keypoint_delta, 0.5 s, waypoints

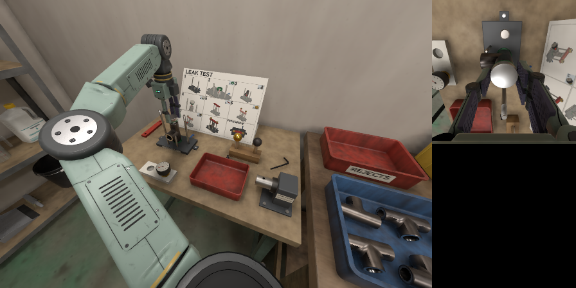R -185 331 555, 0 100 0, 38 0 92, 40. Base. Head 11 41. Camera 483, 0 66 75, 100 0 0

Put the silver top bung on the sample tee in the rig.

R500509500516500537486501464
